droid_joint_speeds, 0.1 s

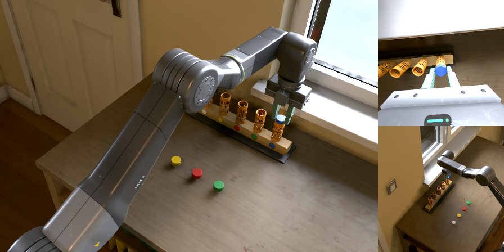R joints 4 66 28 0 85 -5, 783 -121 129, -1 0 -100, 1 -100 0, 28. Torso joints 455. Base. Camera -86 -402 940, 59 40 -70, 59 -81 3

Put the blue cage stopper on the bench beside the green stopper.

[0.01, -0.02, -0.01, 0.00, 0.03, -0.01, 0.78, 0.000, 0.000, 0.000, 0.00]
